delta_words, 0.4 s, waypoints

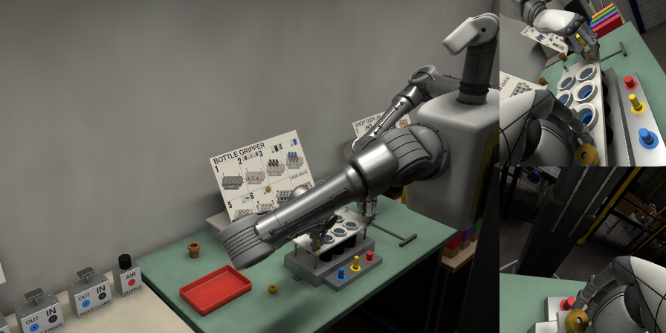R 402 870 1451, 1 100 0, 10 0 -100, 21, tips 15 30 134, 26 69 136, 6 66 135, -10 43 65. L 207 870 1283, -2 100 0, -43 -1 -90, 21, tips 15 -31 134, 26 -68 136, 6 -68 135, -11 -44 64. Base. Camera 1016, 0 42 91, 100 1 0

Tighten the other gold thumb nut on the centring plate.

R right 1 down 1 away 1 cw 28 close 15t501517495i498490497m500495498r500502496 L right 0 cw 45 tipright 1 close 15t501481495i499509497m501507498r500499497 B500500500
